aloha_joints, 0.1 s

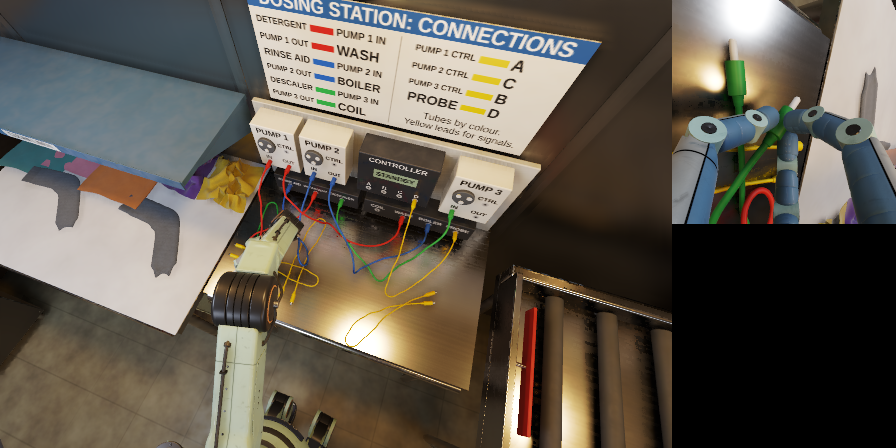R joints -17 43 84 41 72 -90, 424 304 947, -45 54 -71, 23 84 50, 9, tips 0 -13 146, 7 4 144, -11 10 147. Torso joints 280. Base. Camera 199 -141 1909, 44 20 -88, 38 -93 -2
[-0.291, 0.744, 1.469, 0.715, 1.256, -1.566, 0.06, 0.000, -0.013, 0.146, 0.007, 0.004, 0.144, -0.011, 0.010, 0.147, 0.280, 0.000, 0.000, 0.000]

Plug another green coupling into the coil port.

[-0.290, 0.715, 1.544, 0.816, 1.163, -1.524, 0.00, 0.000, -0.008, 0.145, 0.007, 0.003, 0.144, -0.008, 0.004, 0.144, 0.280, 0.000, 0.000, 0.000]
